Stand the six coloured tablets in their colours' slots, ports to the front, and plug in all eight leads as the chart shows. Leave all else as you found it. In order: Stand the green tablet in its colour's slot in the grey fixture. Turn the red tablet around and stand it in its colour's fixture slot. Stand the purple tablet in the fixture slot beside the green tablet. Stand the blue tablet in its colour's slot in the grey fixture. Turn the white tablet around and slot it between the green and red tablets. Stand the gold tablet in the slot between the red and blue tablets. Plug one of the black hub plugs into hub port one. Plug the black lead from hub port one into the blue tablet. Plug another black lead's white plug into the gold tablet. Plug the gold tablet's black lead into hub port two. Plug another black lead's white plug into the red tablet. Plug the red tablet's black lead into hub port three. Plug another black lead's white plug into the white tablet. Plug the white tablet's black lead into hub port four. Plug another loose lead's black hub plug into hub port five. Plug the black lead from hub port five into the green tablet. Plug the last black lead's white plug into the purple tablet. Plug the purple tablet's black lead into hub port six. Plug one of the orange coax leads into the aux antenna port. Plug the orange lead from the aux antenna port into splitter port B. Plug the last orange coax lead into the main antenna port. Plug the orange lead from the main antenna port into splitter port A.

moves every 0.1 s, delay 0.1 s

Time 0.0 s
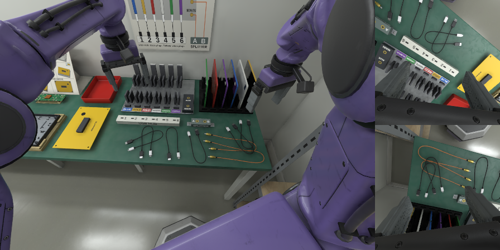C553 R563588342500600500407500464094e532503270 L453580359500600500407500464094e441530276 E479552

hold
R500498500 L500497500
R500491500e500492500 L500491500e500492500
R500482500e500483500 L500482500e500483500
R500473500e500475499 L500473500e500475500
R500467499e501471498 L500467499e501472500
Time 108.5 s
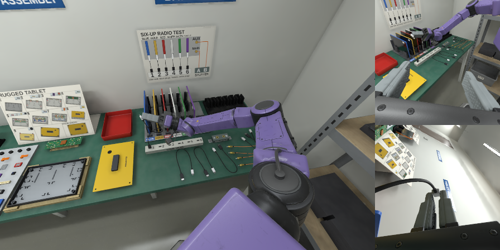C547 R450620379404477517511416448012e568587343 L406585259562529573572517432094e402590144 E458547

R502566517466522498500e489529496
R502573518466521498500e485532495
R503576518468520497500
R500571519473517498500
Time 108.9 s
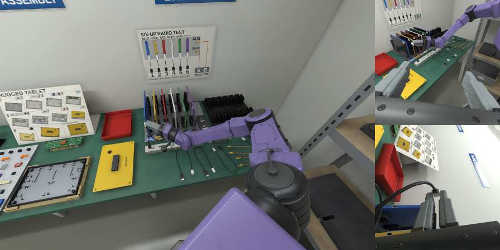C547 R450638383410488541502403475012e565593342 L406585259562529573572517433094e402590144 E458547

R497559519479514498500
R492540520486510498500
R489523520492506499500
R490510515
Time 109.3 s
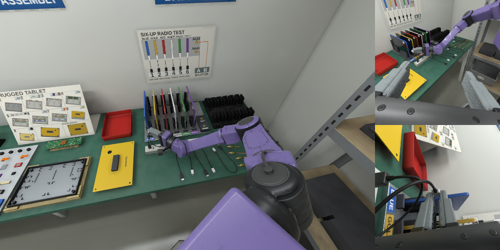C547 R449655389416500555498400498012e558602341 L406585259562529573572517433094e402590144 E458547

hold
R497500504
hold
hold
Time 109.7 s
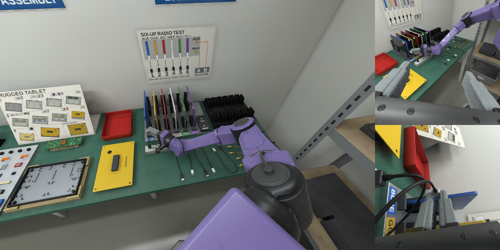C547 R447657392417501556498400500012e554603341 L406585259562529573572517433094e402590144 E458547

R500500500
R500500500
R500500501
R499501503
R498501505
R498501506
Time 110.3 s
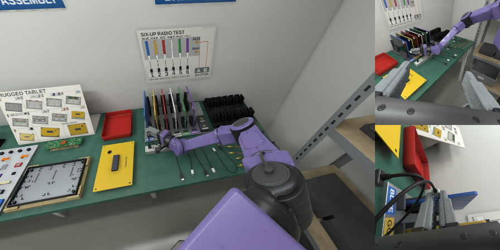C547 R447657393417501556498400499012e554603341 L406585259562529573572517433094e402590144 E458547

R499501507
R499500507499500500500
R499500507
R499500507
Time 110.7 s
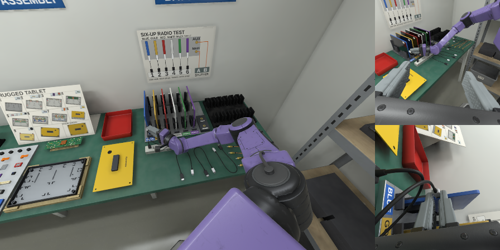C547 R446657395417501556498400500012e553603341 L406585259562529573572517433094e402590144 E458547

R499501507
R499501507
R498500508
R498500509
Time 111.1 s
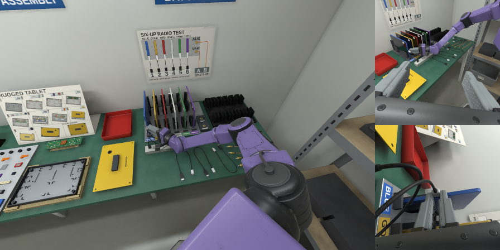C547 R446657397417502556498400500012e552603342 L406585259562529573572517433094e402590144 E458547

R498500511
R497500512
hold
R498501510
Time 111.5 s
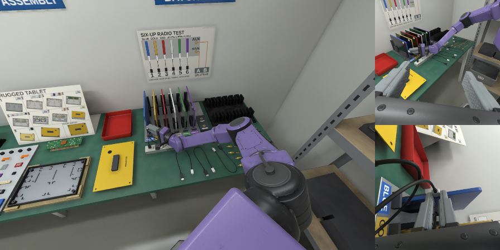C547 R445657398416502555498400500012e551603343 L406585259562529573572518433094e402590144 E458547

R500501502500501500500
hold
hold
hold
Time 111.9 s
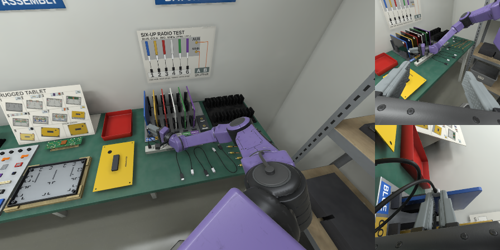C547 R446657398417501555498400500011e551603342 L406585259562529573572517433094e402590144 E458547

R499501502
hold
R499501502500501499515
R499500502500501499511
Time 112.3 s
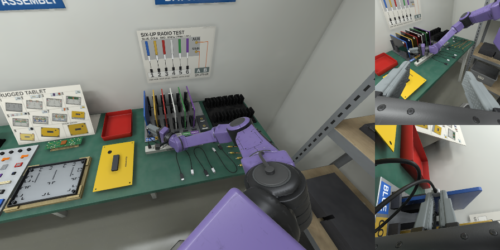C547 R446657398417501555498400500012e551603342 L406585259562529573572517433094e402590144 E458547

hold
hold
hold
hold
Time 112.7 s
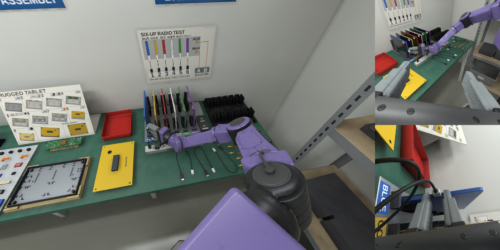C547 R445657398417502556498400500022e551603342 L406585259562529573572517433094e402590144 E458547

hold
R510501494
R520501488
R531500478501499500500
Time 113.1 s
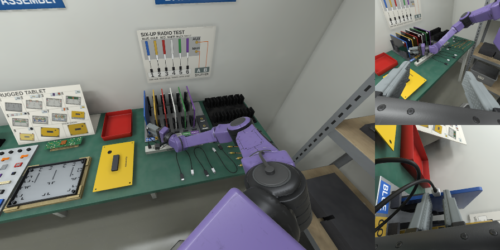C547 R448658397417502556497400500022e553603342 L406585259562529573572517432094e402590143 E458547

R537497471503497501500
R537490461510490501500
R534484453518482502500
R530479445526474502500
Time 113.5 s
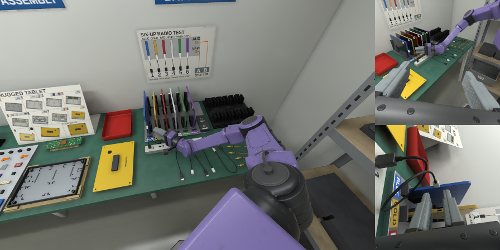C547 R457656388415499552498400495022e561600341 L406585259562529573572517432094e402590144 E458547

R528479440531468502500
R527480439533465502500
R527482441534463503500
R527486445535463503500
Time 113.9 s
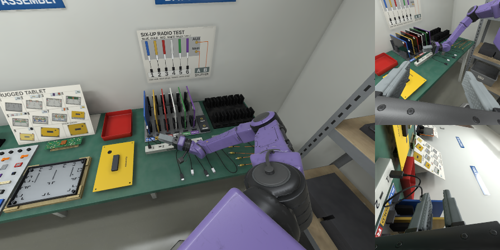C547 R466650371403486521505407465022e570595340 L406585259562529573572517432094e402590144 E458547

R527491450535462502500
R527496457535463502500
R526500462535462502500
R527504466535463502500
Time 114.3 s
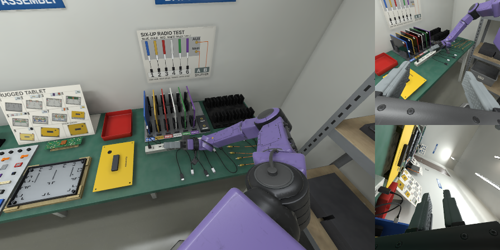C547 R474646356404484478526425439022e573591340 L406585259562529573572517433094e402590144 E458547

R527506469536462502500
R529508471536463502500
R529509473536463502500
R530510475536463501500
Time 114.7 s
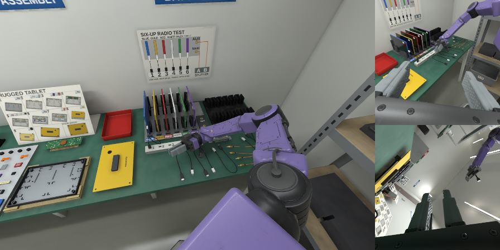C547 R482648346420498440553451431022e570589342 L406585259562529573572517433094e402590144 E458547

R530510477536463501500
R530512481536463502500
R530515486535463502500
R529519494535463502500e498489502
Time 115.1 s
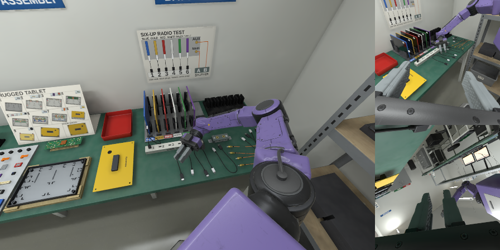C547 R491651339447524418578476442022e569584343 L406585259562529573572517433094e402590144 E458547

R527522501536463502500
R525526509536463502500
R523528515536464502500
R521529519534466501500
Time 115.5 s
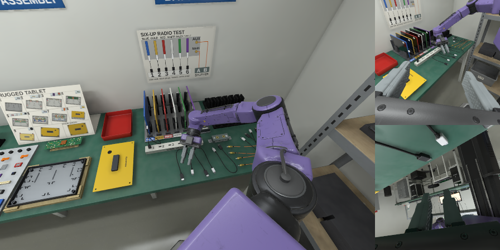C547 R499658339478554418596495471022e568581344 L406585259562529573572517433094e402590144 E458547

R519528521532469501500
R515523518526474501500
R511517514520480501500
R506510509512487501500
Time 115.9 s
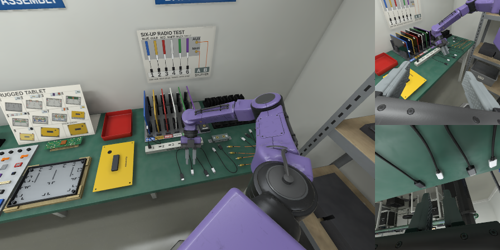C547 R505667345503579438600500505022e567579345 L406585259562529573572517433094e402590144 E458547

hold
hold
R501501501
hold
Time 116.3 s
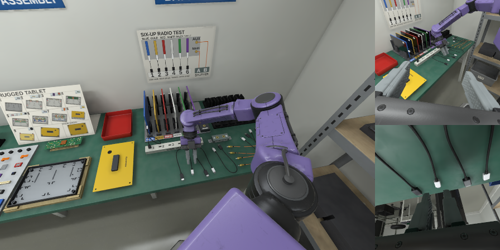C547 R506668346506582443599500511022e566579345 L406585259562529573572517433094e402590144 E458547

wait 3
R501507495
R501514490500501500500
R502520486
R502522484
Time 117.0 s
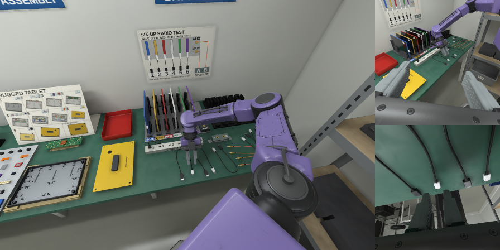C547 R506669345506582443599500511022e566579345 L406585259562529573572517433094e402590144 E458547

R502522485
R501520486
R500515489
R500511492
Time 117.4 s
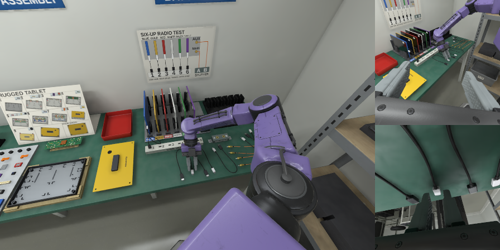C547 R507676341505582443600500510022e566581345 L406585259562529573572517433094e402590144 E458547

R500506495
hold
hold
R501501499500500499477
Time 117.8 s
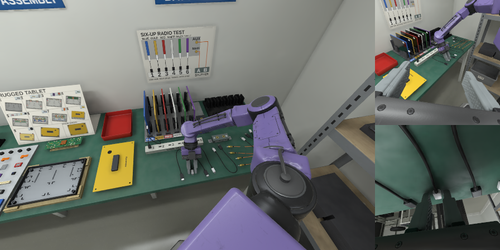C547 R507679339505582443600500510023e565582345 L406585259562529573572517433094e402590144 E458547

hold
hold
hold
R500501500500500500500
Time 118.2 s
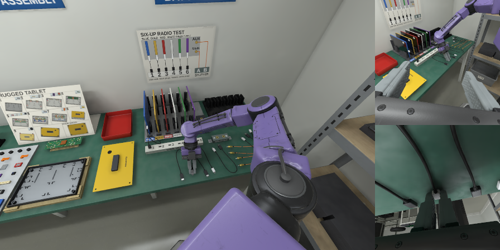C547 R507679339506582443600500510012e565582345 L406585259562529573572517433094e402590144 E458547

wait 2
R500494500
R500485499500501500500
R499471497497504500500e514493496
R497459494492508499500e516492495
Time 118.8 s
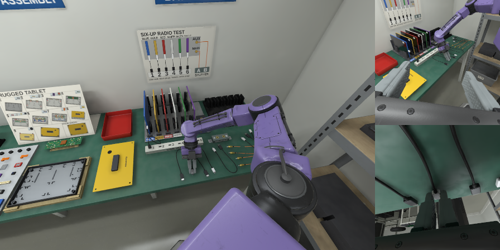C547 R507676339506582443600500509012e566581345 L406585259562529573572517433094e402590143 E458547

R493451489485514498500
R489446485479520497500
R486446484475524496500
R486448485473526496500
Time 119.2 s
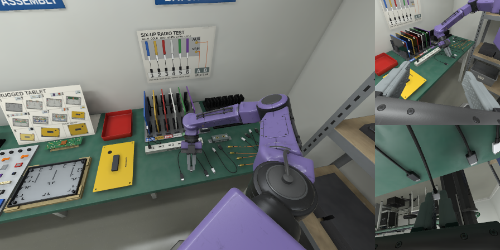C547 R505663335497573432600498494012e571579343 L406585259562529573572517433094e402590144 E458547

R484452488472527496500
R483458493471528496500
R481464499471528496500
R480470505471528496500
